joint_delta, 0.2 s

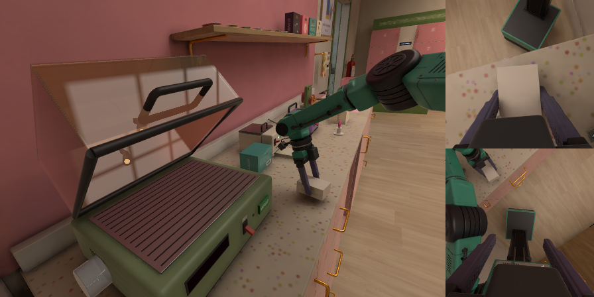R joints 133 10 -72 83 134 -115 90, 330 34 498, 0 0 -100, 0 -100 0, 80. L joints 92 -10 130 55 64 77 -2, 520 218 46, -24 -19 -95, -57 82 -2, 59. Torso joints 889. Camera -57 586 466, 92 -12 -38, -16 -98 -9

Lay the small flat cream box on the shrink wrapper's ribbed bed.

L548492497562509523539496
